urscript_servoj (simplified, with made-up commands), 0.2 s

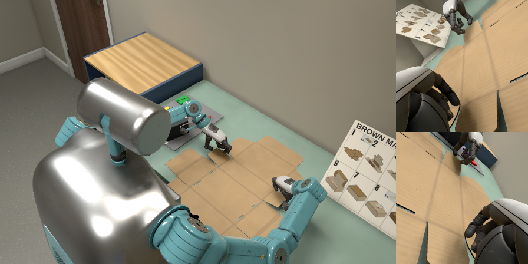R joints 48 19 -27 61 69 -71 -61, 580 -159 23, 5 12 -99, 37 92 13, 30, tips 14 15 108, 16 77 108, 6 44 74. L joints 50 22 -32 61 75 -68 -60, 580 160 25, 6 -13 -99, -37 92 -14, 29, tips 14 -15 108, 16 -76 108, 6 -44 75. Torso joints 346. Base. Camera -238 -596 1146, 50 54 -67, 73 -68 0
right: servoj([0.8395, 0.3375, -0.4651, 1.0640, 1.2107, -1.2382, -1.0597])
right: rq_move(175)
right: set_thumb([0.014, 0.015, 0.108])
right: set_index([0.016, 0.077, 0.108])
right: set_middle([0.006, 0.044, 0.074])
left: servoj([0.8652, 0.3874, -0.5647, 1.0706, 1.3019, -1.1857, -1.0413])
left: rq_move(177)
left: set_thumb([0.014, -0.015, 0.108])
left: set_index([0.016, -0.076, 0.108])
left: set_middle([0.006, -0.044, 0.075])
set_torso([0.346])
set_base([0.000, 0.000, 0.0000])

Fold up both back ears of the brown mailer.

right: servoj([0.8524, 0.3241, -0.4777, 1.1307, 1.1862, -1.2547, -0.9678])
right: rq_move(184)
right: set_thumb([0.018, 0.018, 0.106])
right: set_middle([0.006, 0.043, 0.073])
left: servoj([0.8842, 0.3758, -0.5777, 1.1308, 1.2785, -1.2030, -0.9531])
left: rq_move(185)
left: set_thumb([0.017, -0.018, 0.106])
